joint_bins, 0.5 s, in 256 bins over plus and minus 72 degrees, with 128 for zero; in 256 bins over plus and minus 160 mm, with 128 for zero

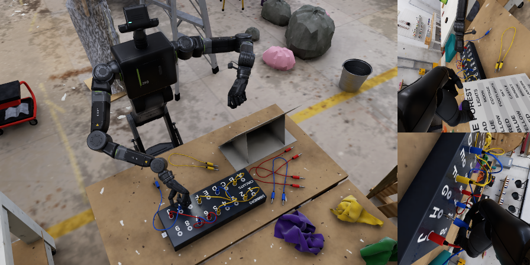R joints 57 28 -73 75 9 -39 -11, 677 -161 119, 72 -47 -51, 50 86 -9, 1, tips 19 37 106, 18 61 107, 6 45 63, -11 43 56, -22 42 51. L joints 64 77 -46 115 100 -66 -48, 434 301 334, 42 10 -90, -25 97 -1, 16, tips 17 -25 106, 17 -69 108, 7 -44 74, -10 -40 66, -21 -39 59. Torso joints 382. Base. Camera 1244 -332 1365, -57 29 -77, 48 88 -3

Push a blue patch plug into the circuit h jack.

128 128 128 128 128 128 128 0 127 128 128 128 128 128 128 128 128 128 128 128 128 128 128 128 128 128 128 128 128 128 44 128 128 128 128 128 128 128 128 128 128 128 128 128 128 128 128 128 128 128
